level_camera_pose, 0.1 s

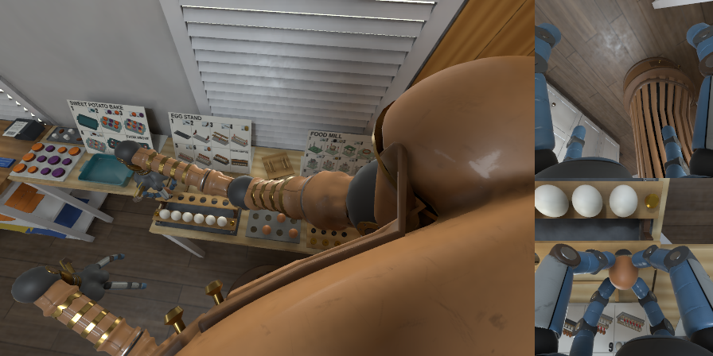R -460 838 420, 0 100 0, -61 0 79, 38, tips 0 -29 178, 29 0 178, 0 28 178, -28 -1 178. L -567 860 31, 0 100 0, -7 0 100, 195, tips 0 110 179, 110 0 179, 0 -110 179, -110 0 179. Base. Camera 990, 0 86 50, 100 0 0
R385710355500600500439500579038t500500500i500500500m500500500r500500500 L358715258500600500493500600195t500500500i500500500m500500500r500500500 B500500500

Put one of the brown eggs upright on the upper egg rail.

R385713355500600500439500579023t500506497i491499496m500491496r509499496
